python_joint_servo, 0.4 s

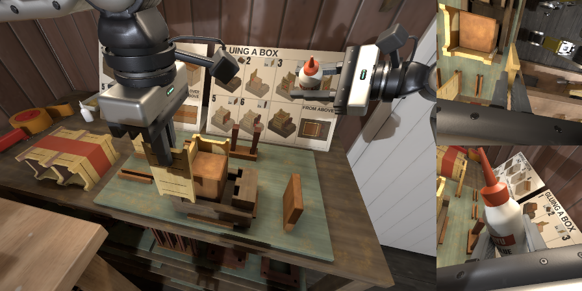R joints 47 24 -19 100 83 -69 107, 530 -54 265, 36 89 -28, 73 -8 68, 39. L joints 118 47 -89 128 118 -95 -8, 300 145 229, 0 1 -100, -100 -1 0, 7. Torso joints 430. Base. Head 14 42. Camera 121 20 430, 72 18 -67, 24 -97 0
right.servo_j([0.824, 0.426, -0.338, 1.749, 1.456, -1.206, 1.874])
right.gripper.move(0.039)
left.servo_j([2.053, 0.815, -1.562, 2.228, 2.053, -1.657, -0.131])
left.gripper.move(0.007)
torso.move(0.430)
base.move(0.000, 0.000, 0.000)
head.move(0.244, 0.732)

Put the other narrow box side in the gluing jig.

right.gripper.move(0.037)
left.servo_j([1.988, 0.652, -1.606, 2.125, 1.967, -1.585, -0.096])
left.gripper.move(0.000)
